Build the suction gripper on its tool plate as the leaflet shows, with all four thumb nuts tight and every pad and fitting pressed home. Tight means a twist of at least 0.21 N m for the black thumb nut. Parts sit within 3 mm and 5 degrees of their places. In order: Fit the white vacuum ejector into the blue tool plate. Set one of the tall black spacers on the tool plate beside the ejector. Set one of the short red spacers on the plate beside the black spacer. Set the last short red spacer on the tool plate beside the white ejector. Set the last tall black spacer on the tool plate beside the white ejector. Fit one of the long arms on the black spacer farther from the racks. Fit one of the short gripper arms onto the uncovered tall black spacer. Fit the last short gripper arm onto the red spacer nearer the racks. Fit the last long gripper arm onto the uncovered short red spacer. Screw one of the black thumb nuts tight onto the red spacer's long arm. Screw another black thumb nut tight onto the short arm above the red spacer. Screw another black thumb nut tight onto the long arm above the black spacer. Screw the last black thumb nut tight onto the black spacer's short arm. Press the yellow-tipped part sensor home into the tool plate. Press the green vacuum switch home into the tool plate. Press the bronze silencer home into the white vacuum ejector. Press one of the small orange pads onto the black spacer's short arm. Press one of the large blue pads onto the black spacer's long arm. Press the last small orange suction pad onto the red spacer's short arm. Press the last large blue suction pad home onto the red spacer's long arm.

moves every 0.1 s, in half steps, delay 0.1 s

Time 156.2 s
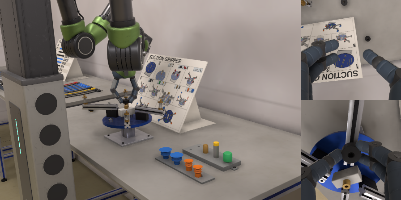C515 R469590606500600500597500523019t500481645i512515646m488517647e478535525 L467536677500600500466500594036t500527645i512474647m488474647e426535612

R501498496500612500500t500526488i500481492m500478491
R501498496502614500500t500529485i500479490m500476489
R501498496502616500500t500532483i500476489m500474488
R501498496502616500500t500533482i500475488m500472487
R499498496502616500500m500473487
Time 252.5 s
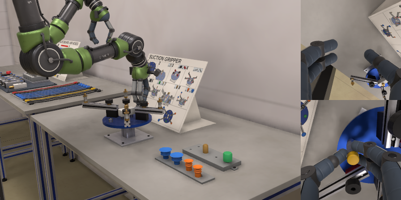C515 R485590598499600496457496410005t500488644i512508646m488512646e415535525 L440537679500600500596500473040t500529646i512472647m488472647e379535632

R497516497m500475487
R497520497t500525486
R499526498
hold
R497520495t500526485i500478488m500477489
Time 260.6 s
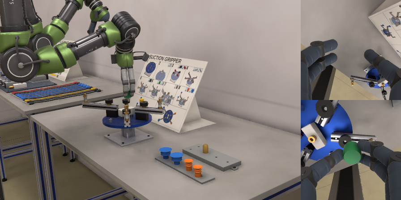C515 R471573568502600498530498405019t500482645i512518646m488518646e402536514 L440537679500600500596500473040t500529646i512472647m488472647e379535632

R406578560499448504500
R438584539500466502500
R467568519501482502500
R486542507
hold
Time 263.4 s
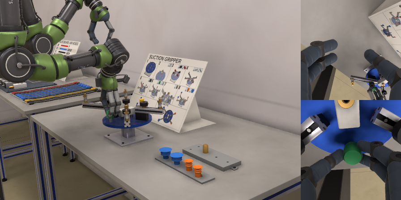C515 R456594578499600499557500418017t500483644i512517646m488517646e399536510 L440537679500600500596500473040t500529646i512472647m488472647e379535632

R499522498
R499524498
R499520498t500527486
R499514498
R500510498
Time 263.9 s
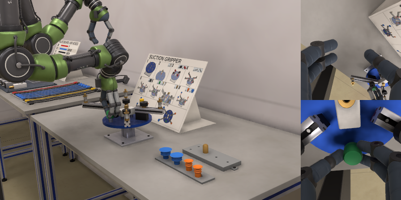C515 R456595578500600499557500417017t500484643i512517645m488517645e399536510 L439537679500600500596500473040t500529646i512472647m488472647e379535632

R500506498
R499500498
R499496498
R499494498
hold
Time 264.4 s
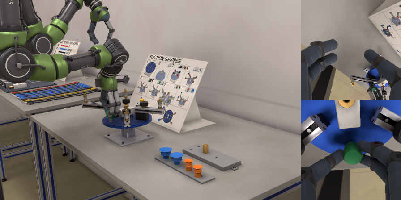C515 R456594578499600499557499418017t500483644i512517646m488517646e399536510 L440537679500600500596500473040t500529646i512472647m488472647e379535633

hold
hold
Rt500516493i500487495m500487495
R500498498t500502500i500499500m500499500
R500496498t500499500i500501500m500501500
R500492498t500498500i500502500m500502500
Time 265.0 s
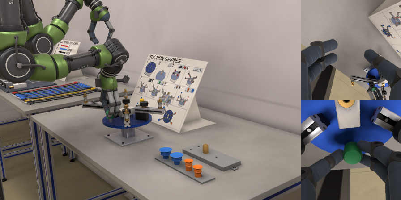C515 R456594578499600499557500418018t500482644i512518646m488518646e399536510 L440537679500600500596500473040t500529646i512472647m488472647e379535632

R499480498t500497500i500503500m500503500
R503460497500502500500i500503500m500503500
R526434484500510500500t500498500
R557416468500522500500t500498501i500501500m500501500
R592428449500534500500t500505499i500495499m500495499
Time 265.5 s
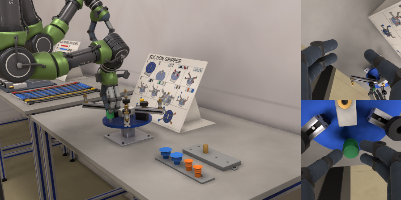C515 R457588577499600499555500417026t500478645i512521646m488522646e399536511 L440537679500600500596500473040t500529646i512472647m488472647e379535632

R617456437500544500500t500501501i500498500m500498500
R632488428498550500500t500509497i500493498m500493498
R638508425499552498500t500499501i500500501m500500501
R639522423499552498500
R639530423499550498500
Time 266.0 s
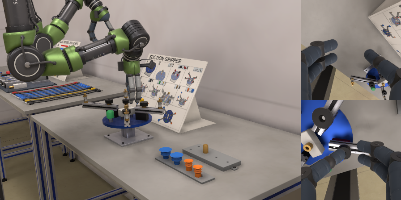C515 R482579565498600500527500404017t500483644i512517645m488517645e408536517 L440537679500600500596500473040t500529646i512472647m488472647e379535632

R636538425499550498500
R634544426499550498500
R634550428499550498500
R631556430499548496500
R629562429499548496500
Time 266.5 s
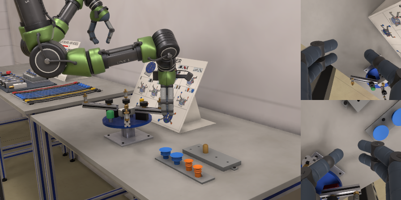C515 R511588549498600500489500401022t500480645i512519647m488519647e425534519 L440537679500600500596500473040t500529646i512472647m488472647e379535632

R622566434499546496500
R601564445499538498500
R571556461499528498500
R538538478
hold
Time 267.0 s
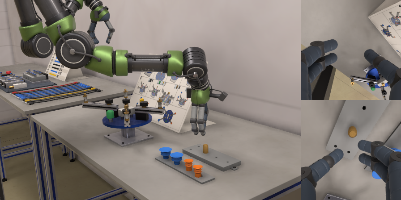C515 R536601536499600500460500408022t500480645i512519647m488519647e444528517 L440537679500600500596500473040t500529646i512472647m488472647e379535632

hold
R498500500500500498500
hold
hold
hold
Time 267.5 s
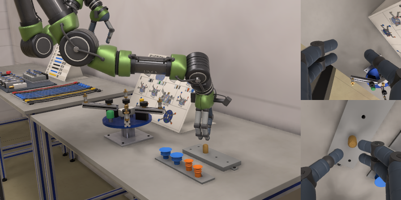C515 R538603535500600500457500410022t500480645i512519647m488519647e446527517 L440537679500600500596500473040t500529646i512472647m488472647e379535632

R498516500
R498532500
R496544501
R498544500
R498538500
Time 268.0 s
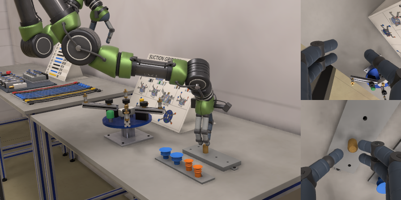C515 R538609535500600500457500410022t500480645i512519647m488519647e447526517 L440537679500600500596500473040t500529646i512472647m488472647e379535632

R498530500t500504500i500495500m500495500
R496520499t500505500
R498510500t500505500i500494500m500494500
Rt500505500i500494500m500494500
Rt500505500i500494500m500494500
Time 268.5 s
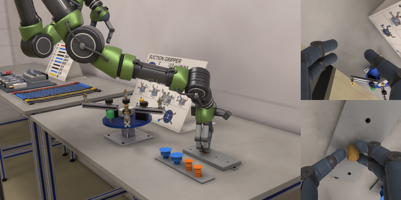C515 R538615535500600500457500410013t500484645i512514647m488514647e450525517 L440537679500600500596500473040t500529646i512472647m488472647e379535632

Rt500503500i500499500m500499500
Rt500504498i500497498m500497498
Rt500507496i500494497m500493497
Rt500510495i500491496m500491496
R498492500
R498482500
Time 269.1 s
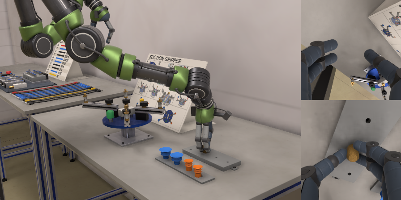C515 R538615535500600500457500410008t500487645i512512647m488512647e450525517 L440537679500600500596500473040t500529646i512472647m488472647e379535632

R498466501i500491497m500491497
R496446501
R483422510
R463398526
R440386546
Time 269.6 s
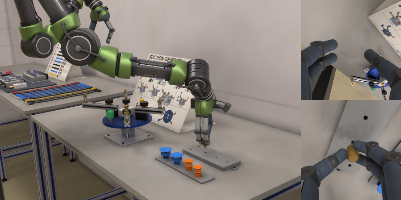C515 R537606536500600500457500410008t500487645i512512647m488512647e446527517 L440537679500600500596500473040t500529646i512472647m488472647e379535632

R418388561
R403400572
R395412580500500502500
R390424585
R385434588
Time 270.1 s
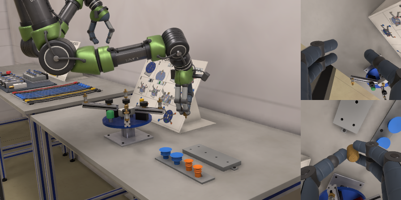C515 R521584549501600500457500410008t500487645i512512647m488512647e428534519 L440537679500600500596500473040t500529646i512472647m488472647e379535632

R382444592500500502500
R380452593
R377462595500500502500
R377474595
R377492595500500502500
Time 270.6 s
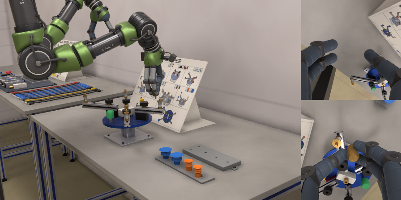C515 R496572569500600499457499410008t500487645i512512647m488512647e412536519 L440537679500600500596500473040t500529646i512472647m488472647e379535632

R380516591
R398538577
R428554553
R461552528
R483534510
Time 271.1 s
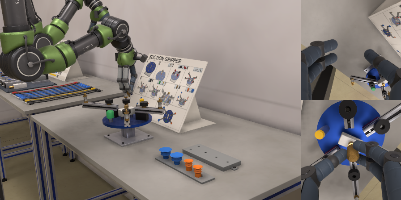C515 R473576587500600498457498410008t500487645i512512647m488512647e404536514 L440537679500600500596500473040t500529646i512472647m488472647e379535632

hold
hold
hold
hold
R499502498
R497506497498500501500
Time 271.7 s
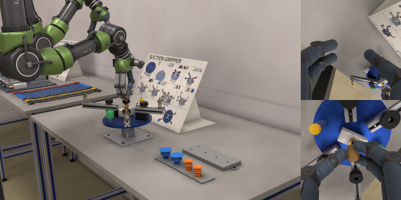C515 R471580588499600498457498410008t500487645i512512647m488512647e403536513 L440537679500600500596500473040t500529646i512472647m488472647e379535632

R497510495496500501500
R497510497496500501500
R497512497
R497512497
R499514498
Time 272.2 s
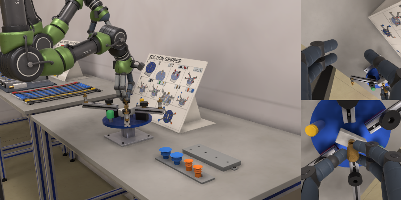C515 R471582588499600496457496410008t500487645i512512647m488512647e403536514 L440537679500600500596500473040t500529646i512472647m488472647e379535632

R499514498
R499510498500500500500
hold
hold
hold
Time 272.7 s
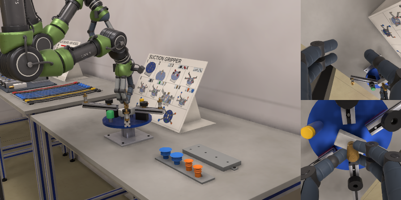C515 R471585588499600496457496410008t500487645i512512647m488512647e403536513 L440537679500600500596500473040t500529646i512472647m488472647e379535632

Rt500511496i500489495m500489495
R498502500t500519491i500482492m500482492
R498508500t500527485i500476488m500476488
R499512498m500476488
R499512498t500527485i500477488
R499516498
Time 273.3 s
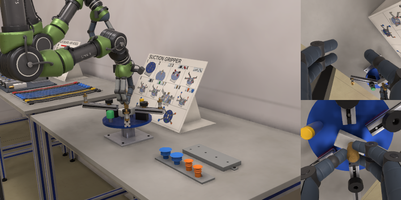C515 R471586588499600496457496410005t500488644i512510646m488511646e403536513 L440537679500600500596500473040t500529646i512472647m488472647e379535632

R499520498
R499524498
R499524498t500527484m500477488
R497520497
R497514497
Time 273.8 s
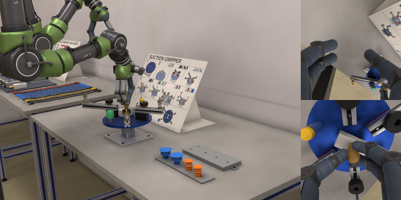C515 R471586588499600496457496410005t500489643i512510646m488511646e403536514 L439537679500600500596500473040t500529646i512472647m488472647e379535632

R497510497
R497504497
R497500497
R497496497
R497494497
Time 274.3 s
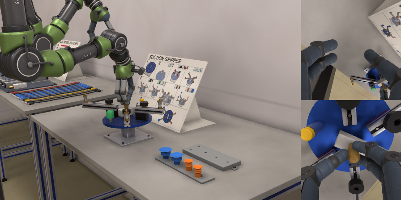C515 R471586588498600496457496410005t500489643i512510646m488512646e403536514 L440537679500600500596500473040t500529646i512472647m488472647e379535632

R497494497
hold
hold
R497496497t500514493i500488495m500488495
Rt500501500i500499500m500499500
Rt500499500i500501500m500501500
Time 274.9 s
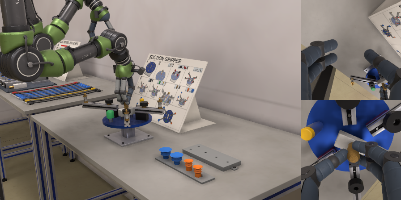C515 R471586588498600496457496410006t500488644i512511646m488512646e403536513 L440537679500600500596500473040t500529646i512472647m488472647e379535632

R499494498t500498500i500503500m500503500
R498480500t500497499i500503499m500504499
R501466494i500503499
R518456467500504500500m500503500
R540458435500506500500t500496500i500506500m500505500
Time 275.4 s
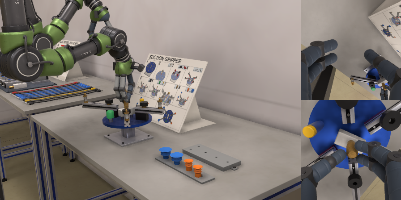C515 R471582588499600496457496410014t500484643i512515646m488516645e403536513 L440537679500600500596500473040t500529646i512472647m488472647e379535632

R557472404500510500500t500492502i500510501m500508501
R569488387500510498500t500492502m500508501
R574502377500510498500t500494502
R574510375500512498500t500496500
R574518375500512498500t500498500
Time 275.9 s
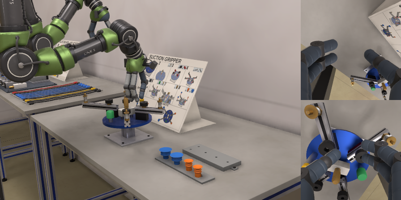C515 R484578566499600497451497413032t500476645i512524647m488524646e401536513 L440537679500600500596500473040t500529646i512472647m488472647e379535632

R574522377500512498500
R574526377500512498500
R573528379500512498500
R573532379500510498500
R573536379500510498500
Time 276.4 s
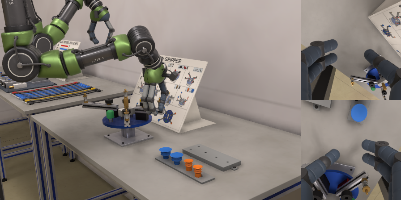C515 R501584540499600499443498418033t500474645i512524647m488525647e405536516 L440537679500600500596500473040t500529646i512472647m488472647e379535632

R573544381500510498500
R570550385500512498500
R566562390500510498500
R560570399500510498500
R544572424
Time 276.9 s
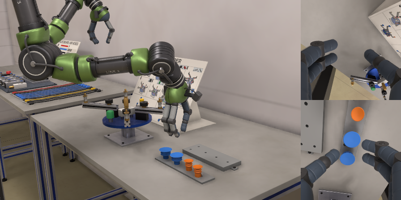C515 R516595516500600500437500422033t500474645i512525647m488525647e418535514 L440537679500600500596500473040t500529646i512472647m488472647e379535632

R528564451498506500500
R512542476
R502520490
hold
hold
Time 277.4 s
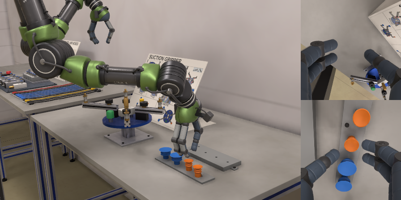C515 R521605507499600500435500424033t500474645i512525647m488525647e427534511 L440537679500600500596500473040t500529646i512472647m488472647e379535632

hold
hold
R500514502
R499530504500498498500
R499540504
R500542502
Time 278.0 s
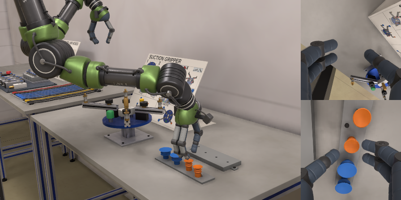C515 R521607507500600500435500424033t500474645i512525647m488525647e427534511 L440537679500600500596500473040t500529646i512472647m488472647e379535632

R500536500
R498528500t500504500i500496500m500496500
R498518500i500495500m500495500
Rt500504500i500495500m500495500
R498504500t500504500i500495500m500495500
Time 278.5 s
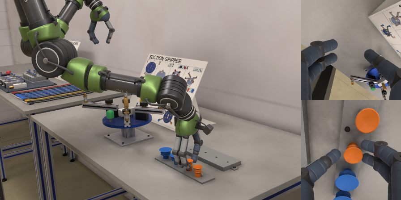C515 R521615508500600500435500424029t500477645i512522647m488522647e429533511 L440537679500600500596500473040t500529646i512472647m488472647e379535632

Rt500504500i500495500m500495500
Rt500504500i500495500m500495500
Rt500504500i500495500m500495500
Rt500504500i500495500m500495500
Rt500504500i500500499m500500499
